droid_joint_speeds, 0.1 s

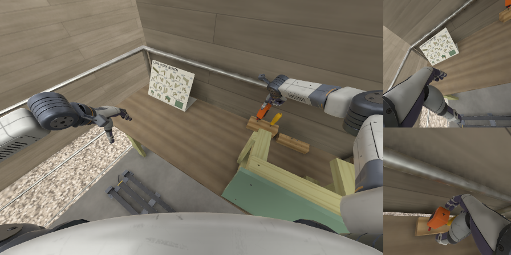R joints 88 42 -115 57 63 -57 94, 713 -462 234, 9 6 -99, 52 -86 0, 73, tips 15 3 124, 24 91 125, 6 90 125, -10 40 66, -21 39 60. L joints 28 78 -27 133 62 -67 37, 445 290 348, 0 0 -100, -97 26 0, 96, tips 15 13 123, 21 -106 124, 4 -106 126, -12 -107 121, -28 -105 102. Torso joints 820. Base. Head 0 52. Camera 125 0 764, 62 0 -79, 0 -100 0

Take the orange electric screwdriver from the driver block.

[-0.31, -0.17, 0.07, -0.39, -0.01, 0.23, -0.05, 0.25, 0.000, 0.000, 0.000, 0.000, 0.000, 0.000, 0.000, 0.000, 0.000, 0.000, 0.000, 0.000, 0.000, 0.000, 0.000, 0.01, -0.01, 0.00, 0.00, 0.00, -0.01, 0.00, 0.00, 0.000, 0.000, 0.000, 0.000, 0.000, 0.000, 0.000, 0.000, 0.000, 0.000, 0.000, 0.000, 0.000, 0.000, 0.000, -0.001, 0.000, 0.000, 0.00, 0.00, 0.00]
